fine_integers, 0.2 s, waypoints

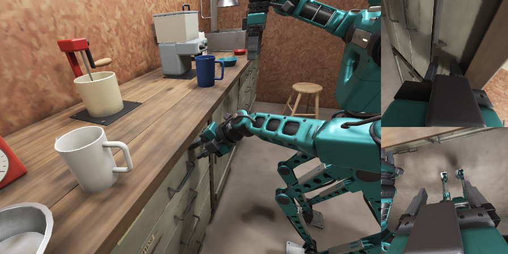R 403 72 338, 0 0 -100, 0 -100 0, 94. L 526 354 72, 74 0 -67, 67 0 74, 32. Camera 311 781 462, 40 -75 -52, -90 -43 -8
40297,7180,33778,-31406,8,-12,9400,52551,35433,7171,17208,17279,7658,3158

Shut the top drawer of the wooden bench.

40326,7181,33759,-31406,5,-5,9400,51420,35302,7272,17220,17284,7652,3185
